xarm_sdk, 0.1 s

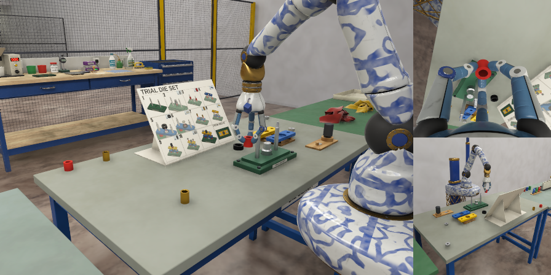R 452 -86 144, 0 0 -100, 99 -15 0, 23, tips 0 -17 146, 18 11 146, -18 11 146. Base. Camera 17 772 442, 55 -78 -30, -82 -58 1
arm.set_servo_cartesian([451.7, -86.3, 143.8, -179.9, 0.1, 81.4])
arm.set_gripper_position(140)
arm.move_thumb(0.0, -17.2, 146.4)
arm.move_index(17.8, 10.6, 146.3)
arm.move_middle(-18.3, 10.6, 146.0)
base.move(0.0, 0.0, 0.0)

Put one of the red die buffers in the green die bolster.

arm.set_servo_cartesian([460.9, -132.4, 169.6, -179.8, 0.4, 81.4])
arm.set_gripper_position(50)
arm.move_thumb(0.0, -4.3, 139.9)
arm.move_index(1.6, 0.7, 136.9)
arm.move_middle(-2.8, 1.1, 137.6)
